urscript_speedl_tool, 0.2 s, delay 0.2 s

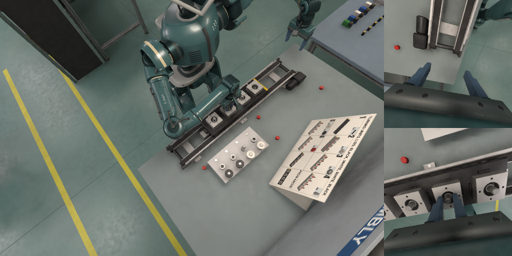R 68 942 498, 0 100 0, -78 0 -62, 24. L 424 872 810, 0 100 0, -63 0 78, 80. Base. Camera 1943, -12 92 38, 99 13 0

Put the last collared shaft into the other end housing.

speedl(in_tool([0.155, 0.070, -0.071, 0.00, 0.00, 0.00]), a=5) # right
rq_move(200) # right
speedl(in_tool([0.000, 0.000, 0.000, 0.00, 0.00, 0.00]), a=5) # left
rq_move(70) # left
set_base([0.000, 0.000, 0.00])
